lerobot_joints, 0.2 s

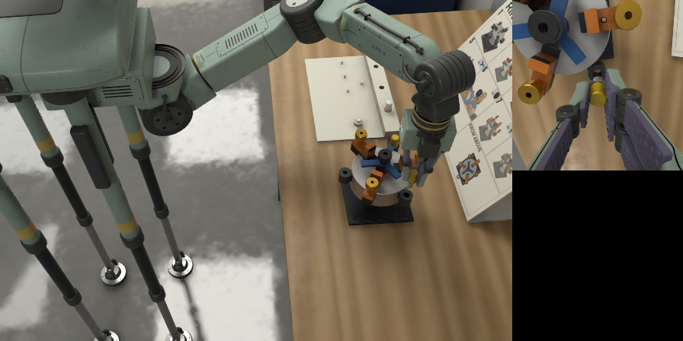R joints -18 114 81 80 -113 -103 33, 716 -236 172, 0 1 -100, 99 -15 0, 14. Torso joints 606. Base. Camera 409 -854 1009, 1 61 -79, 100 -6 -4
{"j1.pos": -18.2, "j2.pos": 114.3, "j3.pos": 80.9, "j4.pos": 80.0, "j5.pos": -112.9, "j6.pos": -102.7, "j7.pos": 32.5, "grip.pos": 12, "t1.pos": 606.2, "forward.pos": 0.0, "left.pos": 0.0, "turn_left.pos": 0.0}

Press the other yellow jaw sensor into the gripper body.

{"j1.pos": -18.9, "j2.pos": 112.5, "j3.pos": 81.3, "j4.pos": 82.3, "j5.pos": -111.6, "j6.pos": -101.0, "j7.pos": 31.5, "grip.pos": 6, "t1.pos": 606.3, "forward.pos": 0.0, "left.pos": 0.1, "turn_left.pos": 0.0}
